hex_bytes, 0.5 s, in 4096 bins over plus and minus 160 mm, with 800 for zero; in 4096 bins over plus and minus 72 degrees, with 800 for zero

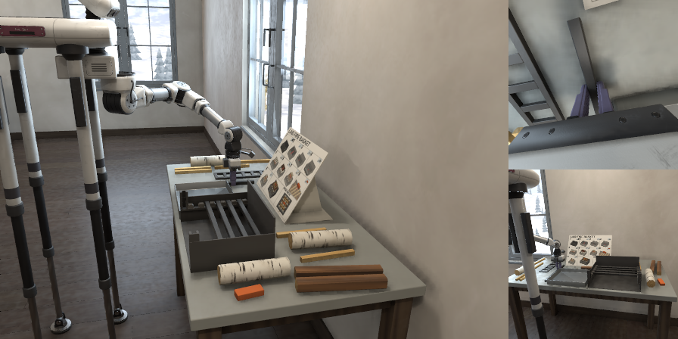R -84 650 1737, 0 100 0, 24 0 -97, 16. Base. Camera 1424, 1 32 95, 100 -2 0

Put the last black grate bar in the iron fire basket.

8947A67F37FF7FD801BF7800800800
